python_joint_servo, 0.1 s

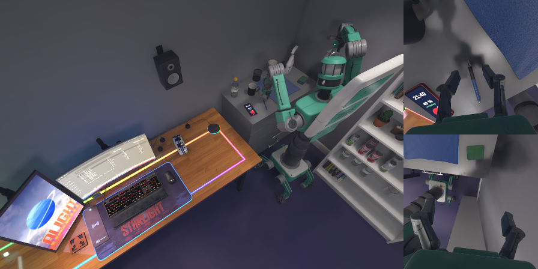R joints 170 -17 -40 107 20 -76 -44, 357 -430 492, 0 0 -100, 0 -100 0, 116. L joints 130 -10 26 99 -25 -32 21, 482 65 146, 3 -1 -100, -42 -91 0, 47. Torso joints 316. Base. Camera -497 1150 1581, 52 -22 -82, -47 -88 -6
right.servo_j([2.961, -0.294, -0.707, 1.875, 0.352, -1.333, -0.775])
right.gripper.move(0.116)
left.servo_j([2.273, -0.180, 0.449, 1.721, -0.441, -0.565, 0.369])
left.gripper.move(0.047)
torso.move(0.316)
base.move(0.000, 0.000, 0.000)

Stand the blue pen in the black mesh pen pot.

left.servo_j([2.250, -0.189, 0.439, 1.714, -0.447, -0.548, 0.366])
